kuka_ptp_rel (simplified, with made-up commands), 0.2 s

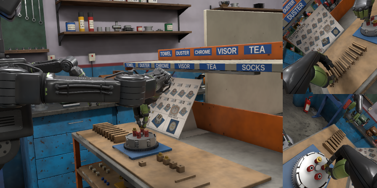R joints 84 20 -82 63 115 -75 -65, 536 -29 110, 0 -1 -100, -23 97 -1, 0, tips 14 36 124, 16 55 125, 7 44 66, -9 40 59, -21 40 53. L joints 97 76 -89 122 76 -65 36, 448 283 172, -2 -1 -100, -97 25 2, 21, tips 15 -29 125, 24 -65 126, 6 -64 125, -10 -41 66, -21 -39 59. Torso joints 430. Base. Camera -30 -1052 398, 48 87 -14, 87 -49 -5

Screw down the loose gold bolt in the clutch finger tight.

R: PTP_REL {A1 2.05, A2 5.64, A3 -4.67, A4 12.15, A5 -7.82, A6 13.54, A7 25.62}
R: SET_middle({middle_x 0.0, middle_y 0.1, middle_z -2.8})
R: SET_ring({ring_x -1.0, ring_y 0.2, ring_z -1.3})
R: SET_little({little_x -0.3, little_y 0.8, little_z -1.2})
L: PTP_REL {A1 -0.10, A2 0.08, A3 -0.05, A4 -0.08, A5 -0.01, A6 0.17, A7 -0.13}
